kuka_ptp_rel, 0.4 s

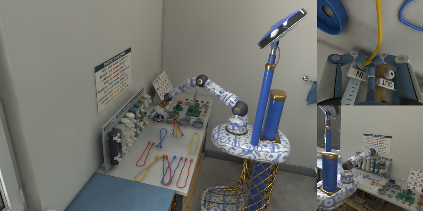R joints 22 60 11 72 -2 20 -105, 739 -151 81, 49 0 -87, 3 100 2, 14, tips 0 -19 133, 11 7 130, -8 9 130. Torso joints 592. Base. Camera 152 1779 1158, 24 -87 -43, -96 -28 2

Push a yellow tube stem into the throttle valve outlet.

PTP_REL {A1 3.13, A2 -9.48, A3 1.49, A4 13.98, A5 0.27, A6 -4.00, A7 0.12}
GRIP(29.2)
SET_thumb({thumb_x 0.0, thumb_y -1.5, thumb_z 0.2})
SET_index({index_x 1.2, index_y 0.7, index_z 0.8})
SET_middle({middle_x -2.5, middle_y -0.3, middle_z 0.8})
